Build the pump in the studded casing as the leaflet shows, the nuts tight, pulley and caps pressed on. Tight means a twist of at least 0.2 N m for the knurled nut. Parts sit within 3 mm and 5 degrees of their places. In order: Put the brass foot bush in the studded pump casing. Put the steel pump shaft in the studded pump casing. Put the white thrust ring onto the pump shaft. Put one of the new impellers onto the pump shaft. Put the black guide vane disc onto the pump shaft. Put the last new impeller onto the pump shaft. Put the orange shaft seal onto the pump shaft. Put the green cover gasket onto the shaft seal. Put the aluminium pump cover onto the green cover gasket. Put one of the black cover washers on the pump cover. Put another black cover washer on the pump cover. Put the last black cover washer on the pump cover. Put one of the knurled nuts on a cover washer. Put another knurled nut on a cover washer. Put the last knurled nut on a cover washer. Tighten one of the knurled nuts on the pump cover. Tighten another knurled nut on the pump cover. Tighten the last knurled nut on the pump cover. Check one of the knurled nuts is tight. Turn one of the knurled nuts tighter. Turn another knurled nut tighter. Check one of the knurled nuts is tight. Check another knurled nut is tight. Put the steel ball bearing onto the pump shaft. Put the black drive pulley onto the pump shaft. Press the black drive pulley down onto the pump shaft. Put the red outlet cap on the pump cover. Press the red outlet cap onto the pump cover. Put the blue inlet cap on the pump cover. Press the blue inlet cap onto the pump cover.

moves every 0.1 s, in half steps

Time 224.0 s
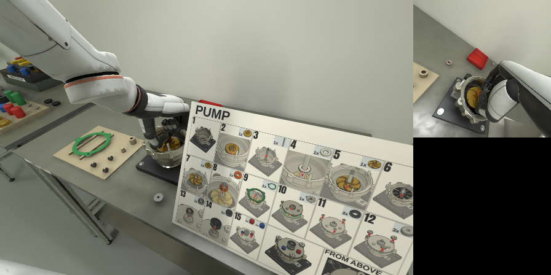C539 R469592360504600507550492586000t524552652i526584655m509563597r486559585l470557578e447452258

R497520495r500500501
R499522494m500500501l500500501
R499522494
Rr500499501
Rm500500501
Rl500500501
R499522494m500500501r500500501
hold
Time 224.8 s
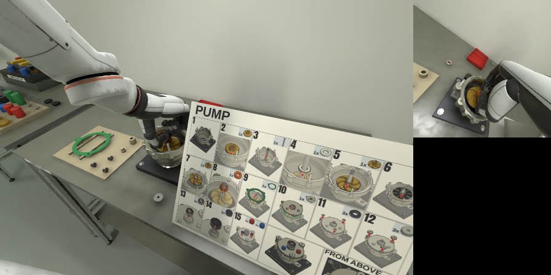C539 R469592360504600507550492586000t524552651i526584655m509562598r486558587l470557579e447452258

Rm500500501
R500514496
R499504498
R499496498t500500501i500499500
R501488497t500500499i500500499m500500499
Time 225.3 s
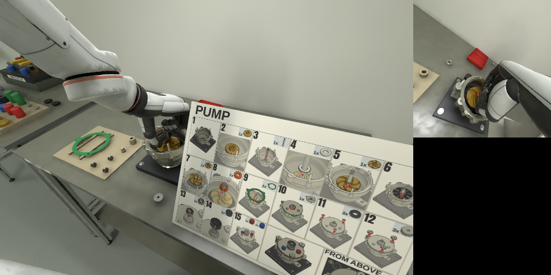C539 R468591359503600506550493586000t524552653i526583655m509562599r486558588l469557579e447452257

R502480499t500499498i500502499
R502470499t500501499i500499500
R499458498t500500499i500500501
R499446498t500497500i500503500
R500438500t500489503i499509500m500500503r500500502l500499501
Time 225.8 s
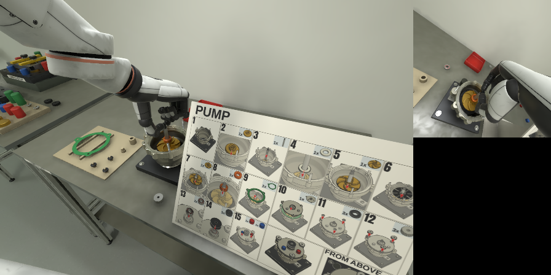C539 R469582359504600507550492586000t524552651i526584655m509562598r486558588l469557579e446450249

R503440501t500490503i499508501m500500505r500500503l500500502
R503462501t500492502i499506501m500500506l501499503
Rt500497501i499502501m500500504r500500503l500500502
Rt500498501m500500503l500500502
Rr500499502l500500502
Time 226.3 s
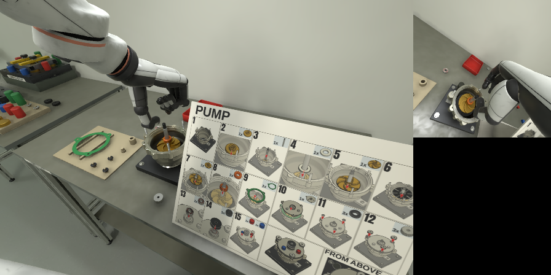C539 R469573360504600506550493586016t524540654i524593656m509562605r486558592l469556583e445450243

R497498499t500499500i500501500r500499502
R487494502500504500500
R473490505500508500500t500499500i500502500
R455486512498514501500i500501500
R441484517496520502500t500498500i500502500
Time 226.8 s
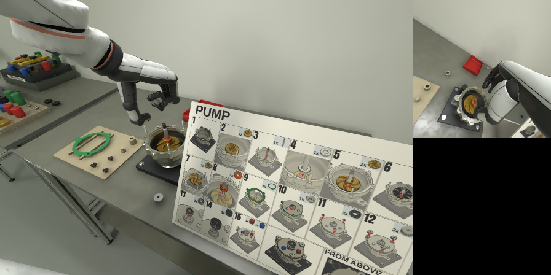C539 R461571362504600505558494581018t524539654i524595656m509562605r486557594l470556584e445450243

R428490521496524502500t500498500
R418496524497526504500t500498500
R414502526497528504500
R414508526499530503500t500499500i500501500
R414514526498530501500t500499500
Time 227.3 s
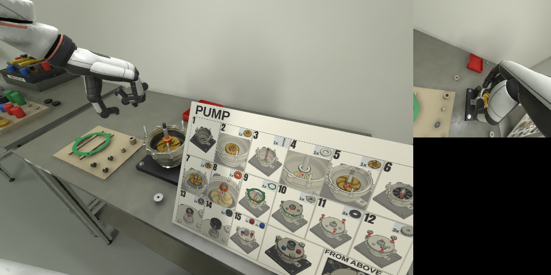C539 R439571368503600504578495563021t524537654i524596656m509562605r486557594l470556584e440452257

R412520525497530504500t500498500
R412526525497530504500
R413530524497530504500i500501500
R414532526499530503500i499501500
R417534527499530503500t500499500i499502500
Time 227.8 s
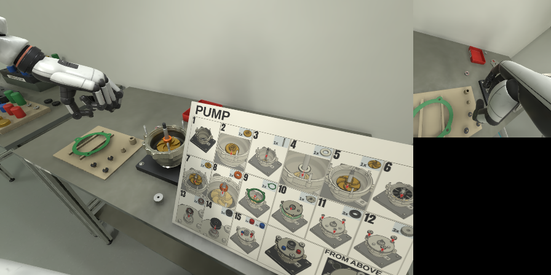C539 R414579376503600501593497536024t524535654i524598656m509562605r486557594l470556584e426460278

R422536527497530504500
R428538526499528503500
R433544523500522504500
R439552520500514504500
R448554518501508502500
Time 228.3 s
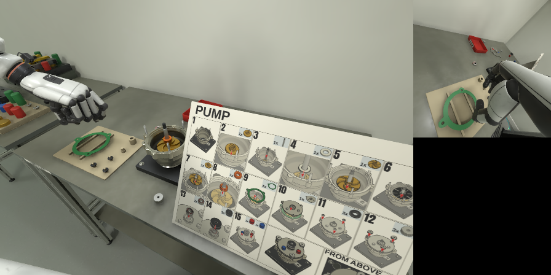C539 R394591382502600500599498515025t524535654i524599656m509562605r486557594l470556584e411477295

R457550513501506502500
R470540507501504502500
R482528505502502504500
R494512501502502504500
hold
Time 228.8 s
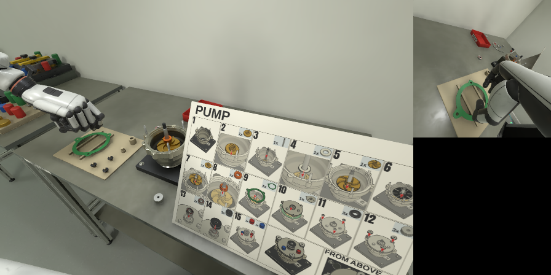C539 R388600384502600500599498511025t524535654i524599656m509562605r486557594l470556584e405486300

R502498499
R502498499
hold
Rt500496506i500505508m500500506
Rt500484517i501521519m499502529
Rt500467522i506538521m498531559
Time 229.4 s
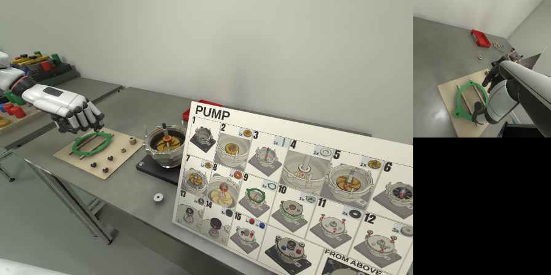C539 R388600384501600500599499511041t524525666i523613671m509561624r486557594l470556584e405486300

Rt501457514i506537512m499576563
Rt499468504i508523502m501574541
Rt498484499i506508499m502554513
Rt497494499i504506499m502524501
Rt498497499
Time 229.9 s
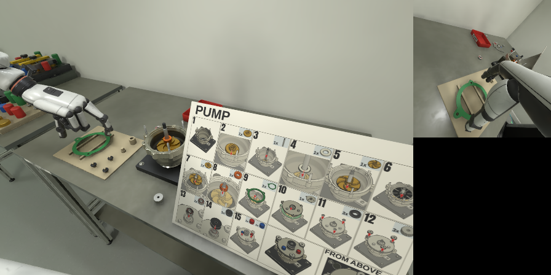C539 R388600384501600500599499512137t521486676i533647677m509647679r486557594l470556584e405486300

Rm500505499
Rt500499500
hold
hold
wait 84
R503502496
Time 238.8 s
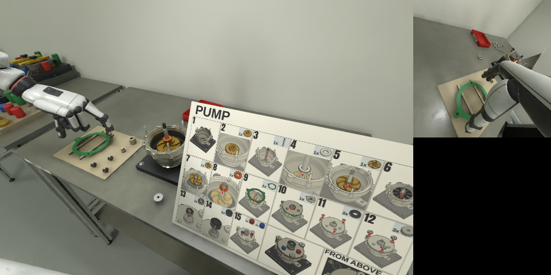C539 R388600384501600500599499511137t521484675i534649677m509649678r486557594l470556584e405486300

R503504496
R503510496
R503514496499500498500
R504518495
R503520496
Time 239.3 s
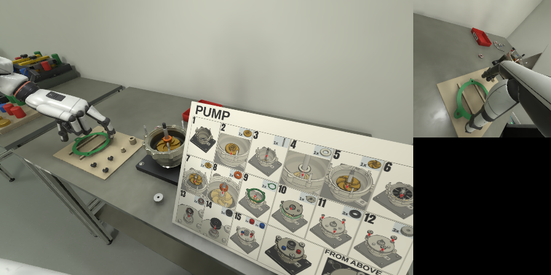C539 R388604384502600500599498511137t521484675i534649677m509649678r486557594l470556584e405488301

R503522496502500499500
R501522497
R501520497
R504516498
R504510498
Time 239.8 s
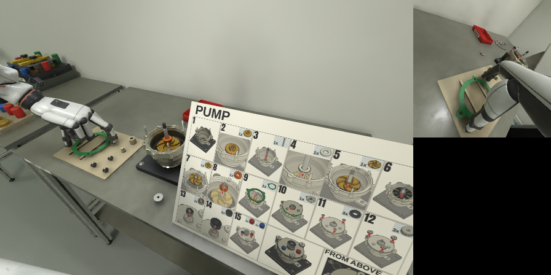C539 R388610384503600500599497511137t521484675i534649677m509649678r486557594l470556584e403490303

R502506499
hold
R501500497
Rm501500501
hold
hold
hold
hold
hold
Rm501499500
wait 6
Rm500499500
hold
hold
hold
hold
hold
Rt501500500
hold
hold
hold
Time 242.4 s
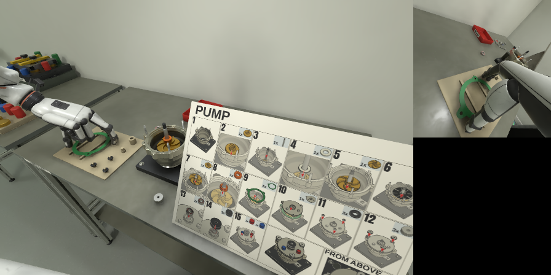C539 R388611384503600500599497511137t522484675i534649677m509649678r486557594l470556584e403491303

hold
Rm500499501
hold
Rt500501500
Rt499500500
hold
hold
hold
hold
hold
Rm500499500
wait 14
Rm500500499
hold
hold
hold
Rm500499501
Rt501500500
hold
Rm500499501
hold
hold
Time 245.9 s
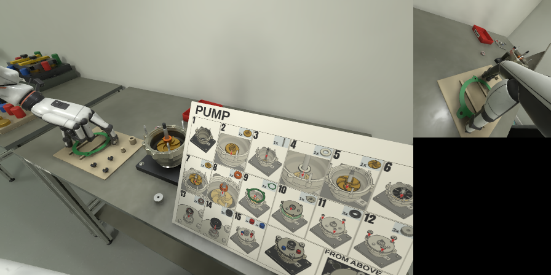C539 R388611384503600500599497511137t522484675i534649677m509649678r486557594l470556584e403491303

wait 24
Rm501499500
hold
hold
Rt499500500
Rm500499500
hold
hold
Rt500501500
hold
R501502497
Rt500508502i500495501m500496501
R499502498t500513502i500489501m500490501
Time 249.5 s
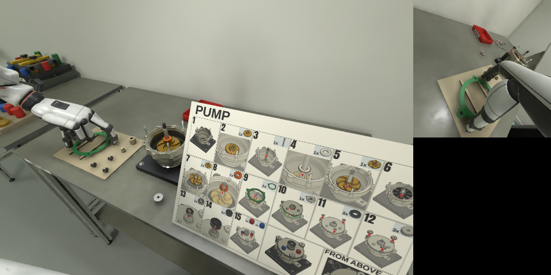C539 R388611384503600500599497511137t521487676i533645678m509649677r486557594l470556584e403491303

Rt500517502i500486501m500487501
Rt500514501i500489500m500487501
Rt500500501i500502500m500488500
Rt500502501i500499501m500499500
R501504497t501507501i500495501m500499500r500500499
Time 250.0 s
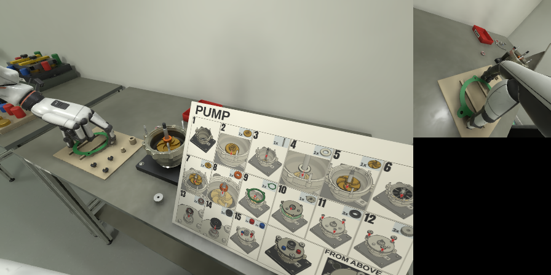C539 R388611384503600500599497511127t521492677i534640678m509640677r486557594l470556584e403491303

Rt501513502i500492501m500498501r500500496l500500497
Rt501514502m500497501l501501496
Ri499494501m500496501r500500496
R504502498r500500496l501501496
R504498498t501512502r499500496
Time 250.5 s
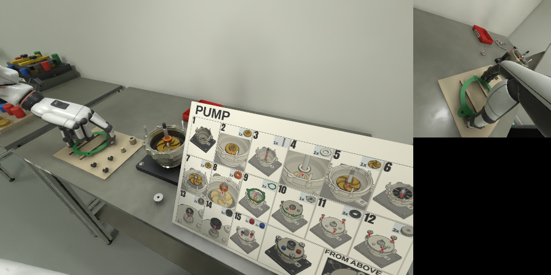C539 R388611384503600500599497512126t521493676i534639678m509640678r486557588l470557579e403491303

R503496496i499493501r499500496l500501497
R501494497r500501496l500501497
R501490497
R501488497t500512501r500501496l500501497
R501486497
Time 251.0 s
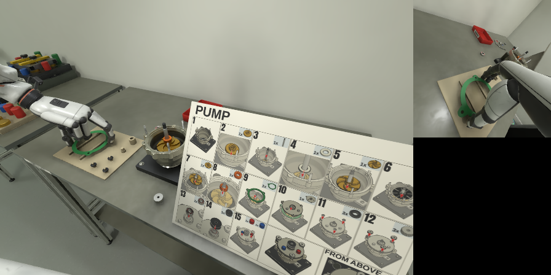C539 R388609384502600500599498511126t521493676i534640677m509640678r486558582l470559574e403490302

R500484500r499501497l500501497
R500484500
R501486497r500502499
R501486497
R501488497r500502499
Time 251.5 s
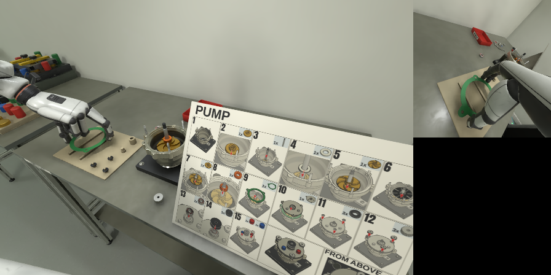C539 R388605384502600500599498511126t521493676i534640677m509640678r486560580l469559572e404488302

R501492497
hold
hold
R504486498
R505474497
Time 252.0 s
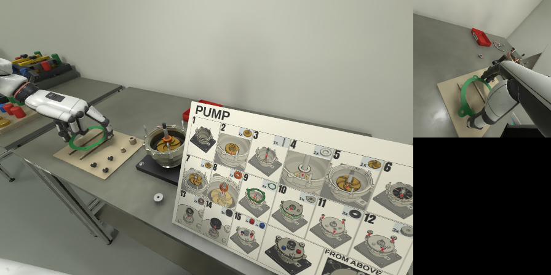C539 R388603384502600501599497512126t521493676i534640677m509640678r486560580l469559572e404488301

R511458495
R514450493
R520444492
R530442489497500499500
R538442487
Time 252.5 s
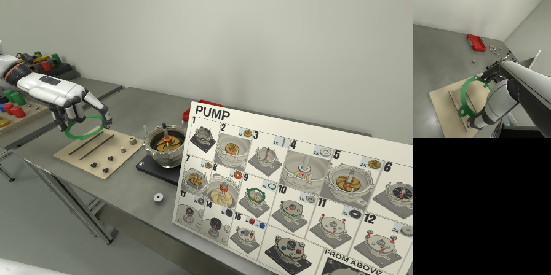C539 R394589382502600500599498512126t521493676i534640677m509640678r486560580l469559572e409479296

R544446484497502499500
R551448481497502499500
R557448480497500499500
R561450478497500499500
R564456476496502497500
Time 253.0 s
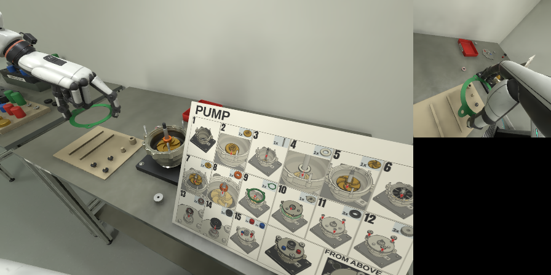C539 R408575377502600498599498511126t521494676i534640677m509640678r486560580l469559572e419468288

R567462477496502497500
R568470479
R569480480496502500500
R568488479
R566494480
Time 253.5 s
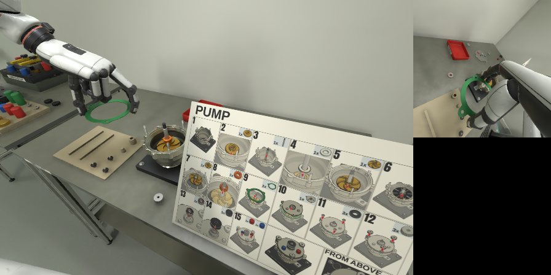C539 R427570371501600495599499510125t521494676i534640677m509640678r486560580l469559572e428461281

R567496477
R570498478
R571496477
R571496477
R571498477
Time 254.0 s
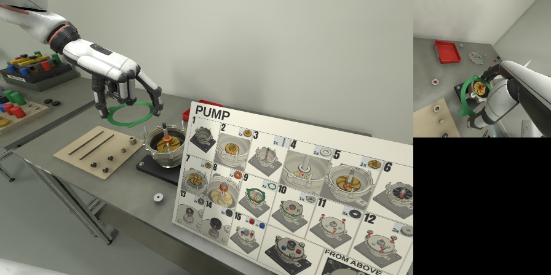C539 R446569366501600495599499510125t521494676i534640677m509640678r486560580l469559572e436457273

R570498478
R570498480
R570500480
R569506480
R553516484
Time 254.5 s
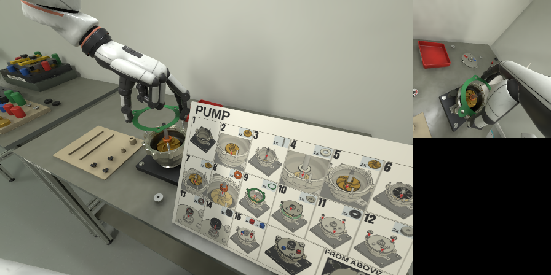C539 R464571360501600495599499510125t521494676i534640677m509640678r486560580l469559572e441454267

R533528490
R513530495
R504528498
R499516498
hold
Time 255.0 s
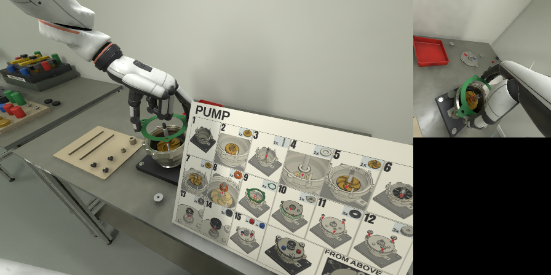C539 R467577360502600495599498510125t521494676i534640677m509640678r486560580l469559572e442455270

hold
hold
hold
R498500496499500498500
R498502496499498498500
R499504498499498498500
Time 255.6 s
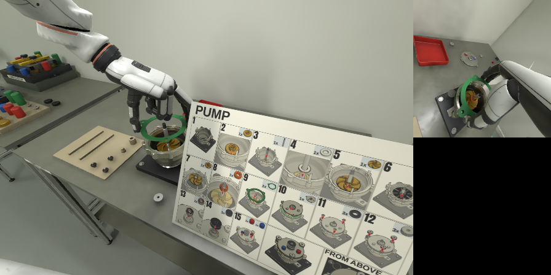C539 R467578359503600495599497511125t521494676i534640677m509640678r486560580l469559572e442455270

R501506497
R501506497501500497500
R503504496
R501504497
R501502497
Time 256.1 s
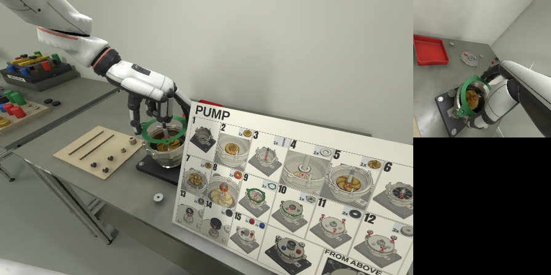C539 R467579359505600495599496511125t521494676i534640677m509640678r486560580l469559572e441456271

R501500497i500491502r499501499
hold
hold
R503500496
R503502496
